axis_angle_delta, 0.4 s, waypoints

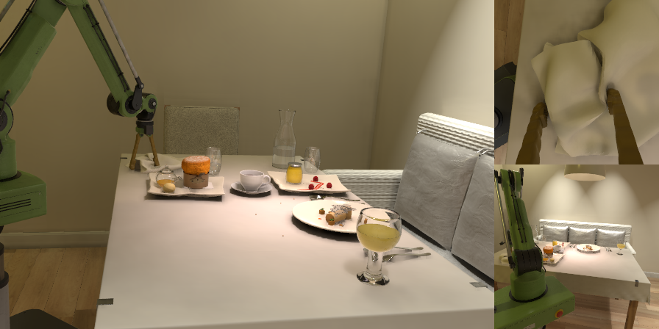R 683 -37 13, 0 0 -100, 94 -34 0, 92. Camera -790 -1472 499, 82 53 -22, 55 -83 6

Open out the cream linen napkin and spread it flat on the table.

position: 0.5 -0.2 -0.2; rotation: 0.15 0.99 0.04 0.1; gripper: 7.6
